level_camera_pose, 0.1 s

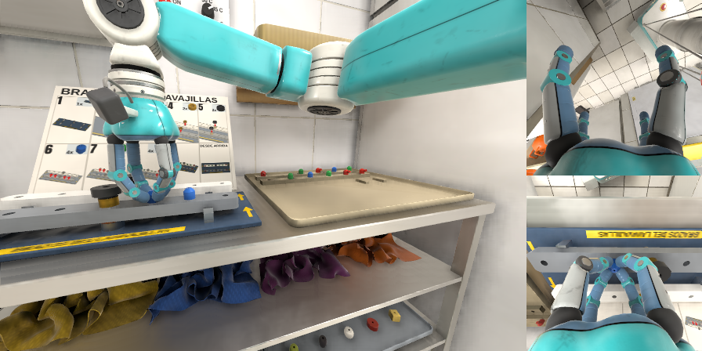R -164 76 249, -1 100 1, -88 -1 48, 11, tips 0 -12 122, 12 0 123, 0 12 122, -12 0 123. L -404 8 -105, 0 100 0, 83 0 56, 126, tips 0 73 123, 73 0 123, 0 -73 123, -73 0 123. Base. Head -34 12. Camera 135, 0 20 98, 100 0 0
R459519312499600501412499548011t500500500i500500500m500500500r500500500 L399502224500600500583500556126t500500500i500500500m500500500r500500500 B500500500 E500500

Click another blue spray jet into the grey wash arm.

R459519312500600501412500548000t500501500i498500499m500498499r502500499
